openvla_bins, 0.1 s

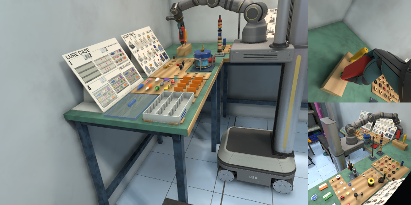R 216 -552 1722, 11 89 44, 50 -43 75, 35, tips 0 13 103, 17 60 105, 5 64 106. Base. Camera 1223, -11 -90 -42

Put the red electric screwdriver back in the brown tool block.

128 128 128 128 128 128 117 128 128 128 129 129 128 128 128 128 128 128 128
